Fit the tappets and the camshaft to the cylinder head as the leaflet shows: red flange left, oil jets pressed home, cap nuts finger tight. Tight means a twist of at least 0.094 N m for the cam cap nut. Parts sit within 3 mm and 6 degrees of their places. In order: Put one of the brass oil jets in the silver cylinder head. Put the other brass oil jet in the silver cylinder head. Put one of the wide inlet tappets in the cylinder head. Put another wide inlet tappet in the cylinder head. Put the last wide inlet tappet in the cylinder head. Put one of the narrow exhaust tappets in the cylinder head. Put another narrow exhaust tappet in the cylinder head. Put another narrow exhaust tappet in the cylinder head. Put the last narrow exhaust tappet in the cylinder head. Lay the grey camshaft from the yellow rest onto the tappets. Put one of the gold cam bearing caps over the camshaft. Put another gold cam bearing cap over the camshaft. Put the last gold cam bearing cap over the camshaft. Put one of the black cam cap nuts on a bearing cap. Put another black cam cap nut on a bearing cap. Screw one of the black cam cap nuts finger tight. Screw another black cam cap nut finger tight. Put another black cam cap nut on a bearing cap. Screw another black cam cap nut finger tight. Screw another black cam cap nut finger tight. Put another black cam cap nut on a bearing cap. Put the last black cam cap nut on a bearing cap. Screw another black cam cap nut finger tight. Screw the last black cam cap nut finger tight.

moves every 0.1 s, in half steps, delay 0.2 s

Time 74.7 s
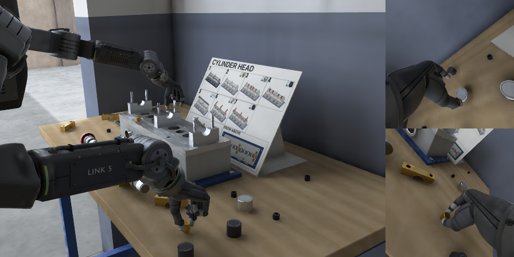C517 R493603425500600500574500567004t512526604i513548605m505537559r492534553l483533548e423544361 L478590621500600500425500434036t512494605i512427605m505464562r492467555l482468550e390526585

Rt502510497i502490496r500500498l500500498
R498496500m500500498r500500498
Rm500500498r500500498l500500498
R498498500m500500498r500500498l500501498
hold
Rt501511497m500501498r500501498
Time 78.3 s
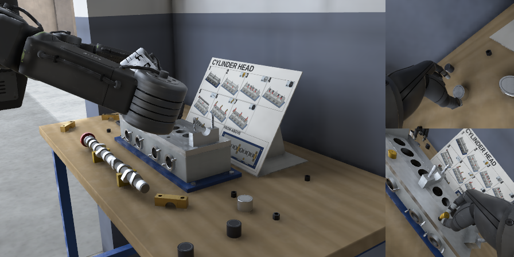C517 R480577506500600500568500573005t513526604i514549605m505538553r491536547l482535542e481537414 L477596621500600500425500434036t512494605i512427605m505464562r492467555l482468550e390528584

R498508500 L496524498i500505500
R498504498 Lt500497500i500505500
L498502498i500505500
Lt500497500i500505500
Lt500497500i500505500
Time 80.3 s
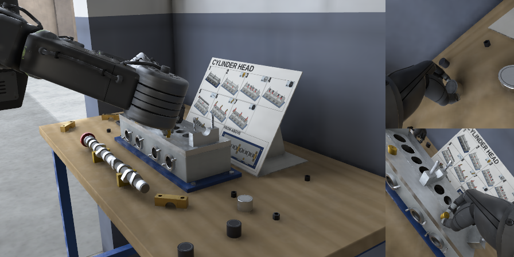C517 R480579506500600500568500573005t513526604i514549605m505538553r491536547l482535542e482535414 L476603622500600500425500434018t513484604i512443605m506464556r492467551l482467546e392533581

R498510498 Lm500499499r500499498l500499499
R498508498
Rt502512496i501489496
R498502500t503515495i502486495
R498498500t503517494i503484493
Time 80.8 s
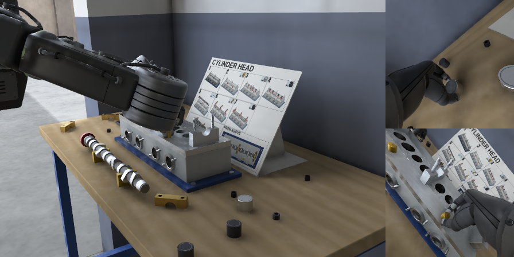C517 R480581506500600500568500573005t512526604i514548605m505538553r491536547l482535542e482536414 L476603622500600500425500434018t513483604i513443605m506463553r492466548l482467544e392533581

R498494500t503519493i503482492 Li504525490r499499499l500499499
R498492500t504522492i504480491
R496492500t503524490i502478489
Rt503524490
Lt506475493i498526490r500498500l500499500
hold
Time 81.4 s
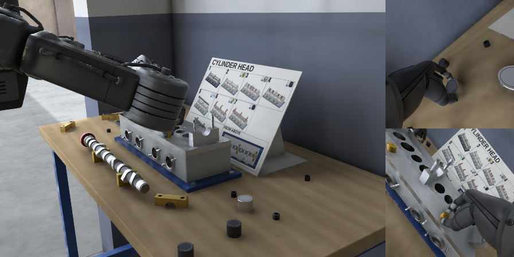C517 R480580505500600500568500573004t513526604i513548605m505538553r491536547l482535542e482536414 L476603622500600500425500434018t511483604i519443606m506463553r491465547l482465543e392533581

Lt508475493i501525490
Rt504518494i503483493 L496492496t504471490i505528488
R496496500t501506498i501494498 L497466494t502467488i506531486
R498498500t500499500i500501500 L497436488i506532485
Rt500499500i500501500 L495414469500502500500
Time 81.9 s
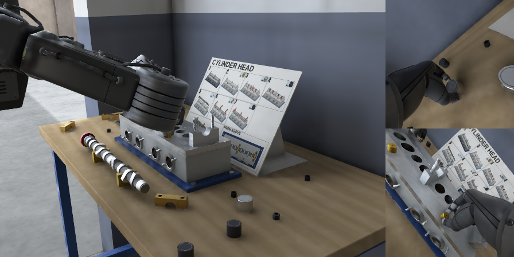C517 R480580505500600500568500573004t512526604i513548605m505538553r491536547l482535542e482536414 L476603622500600500425500434018t516484605i513443605m506463553r491464547l481465543e392532582

Rt500499500i500502500 L495408445500506502500
Rt500499500i500502500 L493416417500510502500
R498496498t501495500i500506500m500500501r500499501l500499501 L493430397498512502500
R498476496t501495500i500507500m500501503r500500503l501498502e510476501 L494446383498512500500e481474512
R499456492t500499500i499504500m500499504r500499503l500499503e516454499 L493458375498514500500t500466487e491480507
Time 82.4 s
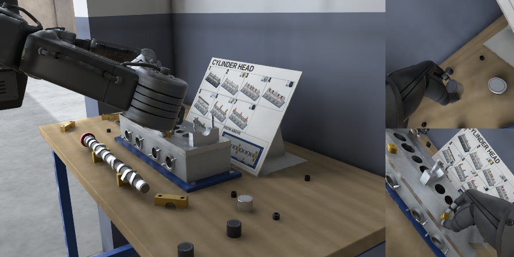C517 R480580506500600500568500574009t512523604i514551605m505538553r491536547l482535542e482536414 L476586613500600501423500436018t516484605i512443605m506463553r491464547l481465543e385524588

R502446478t500496500i499507500m500498507r500499506l500500504e514442483 L493464371498514500500e504484504
R504452458t500491500i499511500m500497505l500499504e506450460 L494470369498514502500
R508466428500502502500t500486500i500515500m500499503r500499504l500500503 L494472369500514502500
R515482403500504502500t500490500m500500503r500500502 L492476369500514502500
R522500388m500501502r500500501l501500501 L494480367498516502500
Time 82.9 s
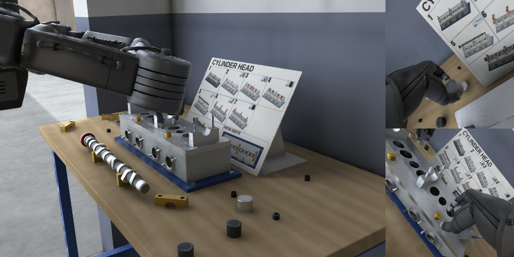C517 R481572502500600500568500573020t512516604i513562605m505536560r492534553l482534547e484527411 L475576586501600500417501444018t514483604i512443605m506463553r491464547l481465543e382520589

R528512384500504500500 L494484367498516502500
R534520387500504500500 L494490367498514502500e550490478
R540524391500504500500l500500501 L493496375500514500500e558468475
R547526396500504500500 L493506401500512500500e552466477
R555530400498504500500 L494516431e538480481
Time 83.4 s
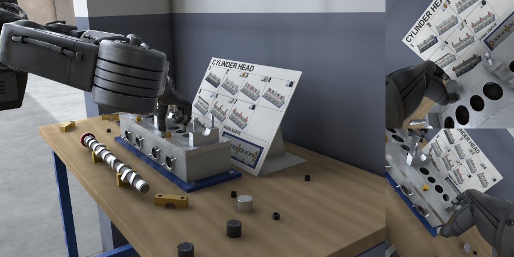C517 R486572479500600501570500572035t512506604i513573605m505537562r492534555l482533549e474521386 L474572556500600500411500454018t513483604i512443605m506463553r491464547l481465543e389520586

R566532410498506500500 L495514463e521498488
R578534419l500499500
R586534433500504500500
R595534448500504498500 L498500500498502500500
R601534467500504498500
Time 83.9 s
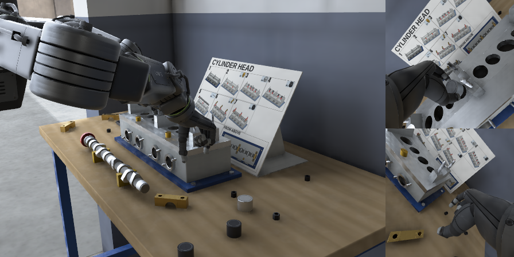C517 R500579457499600500572500569036t512506604i513573605m505537562r492534555l482533550e462515371 L473575541500600501409500458018t513483604i512443605m506463553r491464547l481465543e397516583

R602536483
R582536499
R558532507500502498500 L496498502
R529520509
R510508505
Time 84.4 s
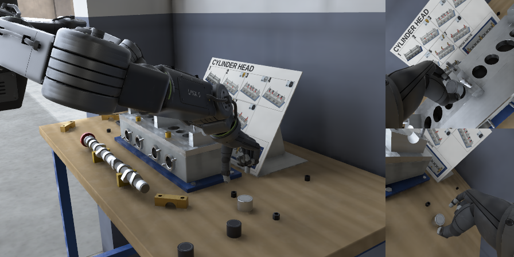C517 R523588449499600501573500568036t512506604i513573605m505537562r492534555l482532550e466518375 L473575541500600500409500459018t513483604i512443605m506463553r491464547l481465543e397516583

hold
hold
hold
hold
hold
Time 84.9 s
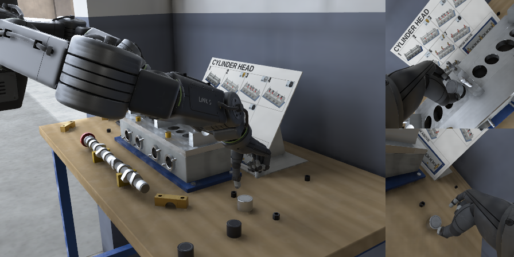C517 R527591450500600501574499567036t512506604i513573605m505537562r492534555l482532550e468520377 L473575541500600500409500459018t513483604i512443605m506463553r491464547l481465543e396516583

R496498502 L498498504
L498500504t501467487i506532484
R496498502
hold
hold
Lt506467488
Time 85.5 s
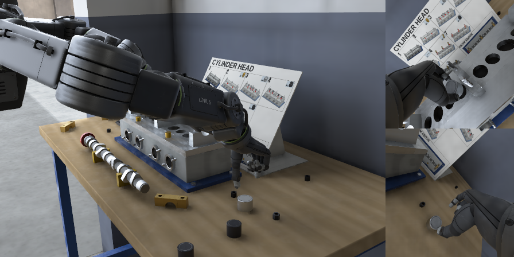C517 R527591450500600501574499567036t512506604i513573605m505537562r492534555l482532550e468520377 L473575541500600500409500459018t510483604i513443605m506463553r491464547l481465543e396516583

hold
R496508500 L496502500
R492526497498500500500 L496510498
R492544495 L496516498502500500500
R493552493e511510515 L496518500t507466488i505532485
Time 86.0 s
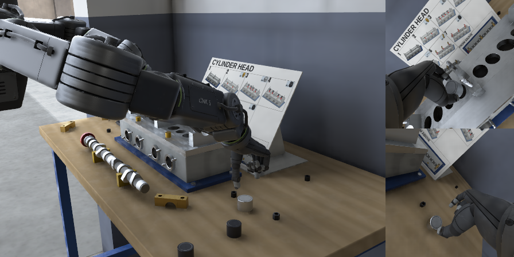C517 R526592450500600501574499567036t512506604i513573605m505537562r492534555l482532550e468520377 L473575541500600500409500459018t510483604i514443605m506463553r491464547l481465543e396516583

R494548495t501505500i500495500e509514515 L498516500
R494536499e507514513 L498514500
R496524500t500505500i500495500e505514510 L496512500t502482496i503517495
Rt500504500i500495500e503508506 L496510500t498500500i501500500
Rt500504500i500495500 Lt499501500i501500500
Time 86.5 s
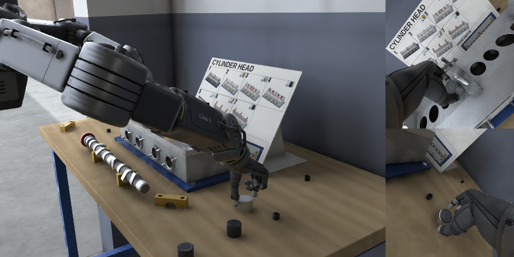C517 R526602449500600500574500567030t513510604i513568605m505537562r492534555l482532550e469523380 L473579541500600501409500459018t512484604i512443605m506463553r491464547l481465543e397518582

Rt500504500i500495500 Lt500502500i501499500
Rt500504500i500495500 Lt500502500i500499500
Rt500504500i500495500 Lt500502500i500498500
Rt500504500i500495500 Lt501506500i500492500m500501503r500502502l501502502
Rt500505499i500495499 Lt502504500m500500505r500501503l500501502
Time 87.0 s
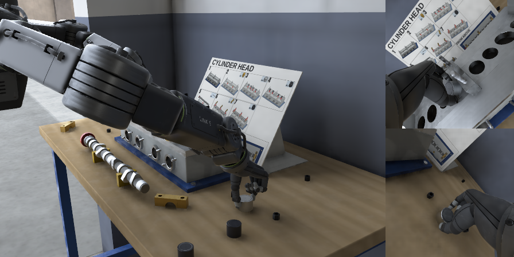C517 R526603449500600500574500567021t513515605i513561605m505537562r492534555l482532550e469524380 L473580541500600501409500459023t511486604i513440606m506463553r491464547l481465543e397519582

Rt501517496i502482495m500500498r500500498l501501499 Lt502501500i500496500m500500505r500502505l500502505
Rt502529490i504472488m500500497l501500498 Lm500500505r500500504l500500503
Rt503533488i505469486r500500498l501500498 L496498504t500493500i499505500m500500505r500501505l501501505
Rt503533487i503468485m500500497r500500498l501500498 L495496508t500494500
Rt506533488r500500498l501500498 L495496508t500495500i500506500
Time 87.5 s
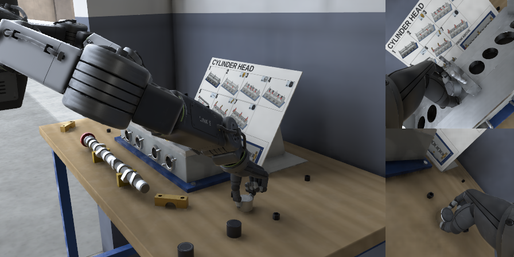C517 R526603449500600500574500567017t512518604i518558605m506537560r492534554l482533548e469524380 L473580541500600501409500459028t512489604i513433606m506463560r491465552l482466547e397519582

Rt508533487i503469486m500500497r500500498l500500498 L495496506t500496500i500506500
Ri504469486r500500498l500500498 Lt500496500i500506500
Lt501495499i501507498
Rm500500498r500500498l500500498 Lt502482495i503519494m500500498r500500498l500500498
Lt503470490i505529488m500500497
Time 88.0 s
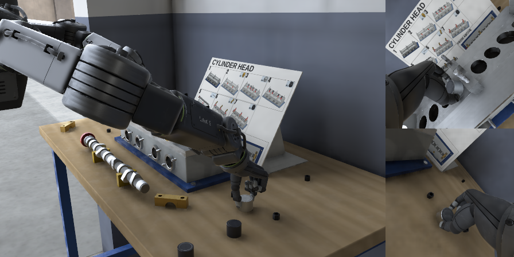C517 R526603449500600500574500567017t514518604i512558605m506537556r492534551l482533545e469524380 L473580542500600501409500459020t513484605i512440606m506463563r492466555l482467550e396519583

Lt503467487i505531486r500500497l501500498
Rt502533487m500501498r500501498l500501499 Lt503466487i506532486m500500497l501500498
Lr500500498
Lt502467487m500500497r500500498l500500498
L498490500r500500498l500500498
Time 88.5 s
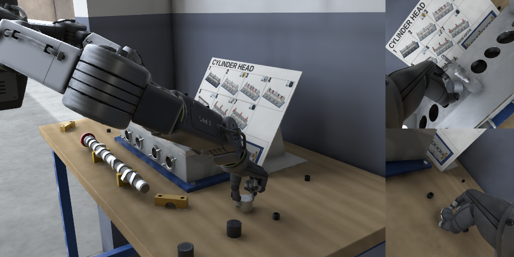C517 R526603449500600500574500567017t515518604i512558605m506537553r492534548l482533543e469524380 L473580542500600501409500459017t513482604i512442605m506463559r492466552l483467547e396519583

Rt501533487r499501499l500501500 L498478500
L498468500m500500498r500500498l500499498
L496464500
L505468507
L523480516m500500498r500499499l500499499
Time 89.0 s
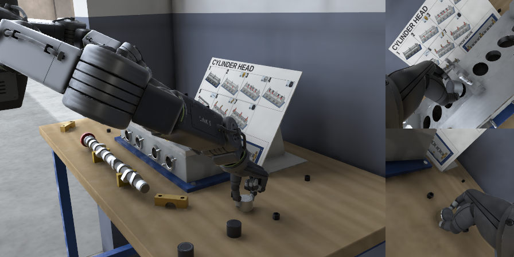C517 R526603449500600500574500567017t515518604i512558605m506538553r491535547l482535543e469524380 L473576542500600501409500459017t512482604i512441605m506463555r492466549l482467545e396517583

L540492524e519488490
Rt501533487r500501500 L546498526
L538502521
L521512512m500499499r500499499l500499499
L505520507
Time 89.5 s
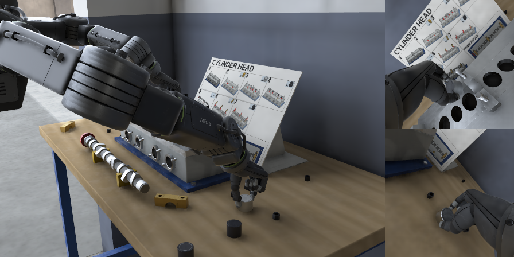C517 R526603449500600500574500567017t514518604i512558605m506538553r491536547l482535543e469524380 L480573546499600501409500459017t512482604i512441605m506463553r492466548l482465544e398515582

L498520502
L496514500t501482496i503518495
L496508500t500499500i500501500m500501501r500501501l500501501
Lt500501500i500499500
Lt500501500i500498500
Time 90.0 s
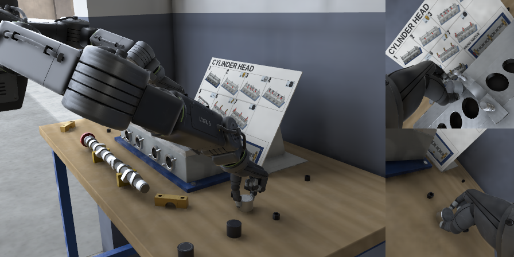C517 R526603449500600500574500567017t513518604i512558605m506538553r491536547l482535543e469524380 L482577547500600501409500459019t512482604i512441605m506462552r492465547l482465543e400517581

Lt500501500i500498500
Lt500502500i500498500
Lt500507500i500493500m500500503r500500502l500500501
Rt501533487 Lt500510500i500489500m500500505
Li501491500m500500505r500501505l501502503
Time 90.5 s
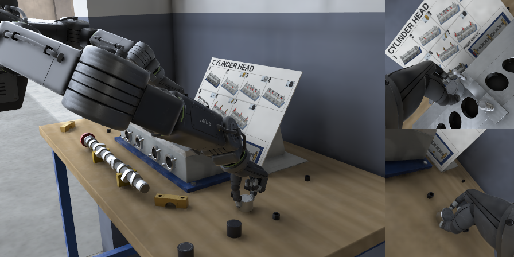C517 R526603449500600500574500567017t513518604i512558605m506538553r491536547l482535543e469524380 L482577547500600501409500459023t512485605i512437605m506463553r492466548l481466544e400517581

Lm499500505r500501503l501502503
Lt500501500m499500504r500501503l500500502
Lr500500502l500500501
Ll500500501
Lm500500501r500499502l501500503
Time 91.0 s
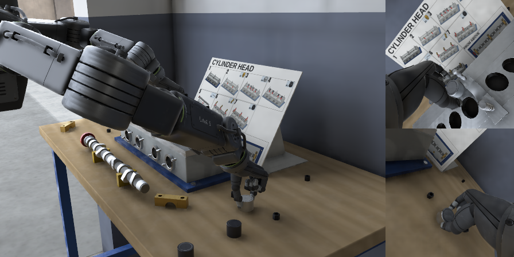C517 R526603449500600500574500567017t511518604i512558605m506538553r491536547l482535543e469524380 L482577547500600501409500459037t512494605i513427605m505463561r492467553l482467547e400517581

hold
hold
L498492502
L498478502
L498468500
L496464500
